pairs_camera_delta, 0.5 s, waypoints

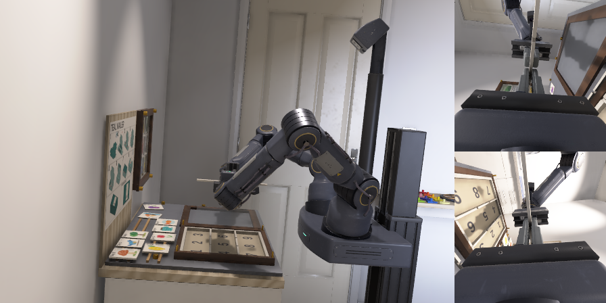R 21 108 1648, 4 11 -99, 8 -99 -11, 5. L -4 108 1629, -4 -12 99, -8 99 12, 5. Base. Camera 1332, 8 -99 -11

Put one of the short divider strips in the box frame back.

R: position x=+0 y=+0 z=-1 rotation rx=+0.0 ry=+0.0 rz=-0.1 grip=-1 | L: position x=+0 y=+0 z=+0 rotation rx=+0.0 ry=+0.0 rz=-0.1 grip=+19 | base forward=+0 left=+0 turn_left=+0.0
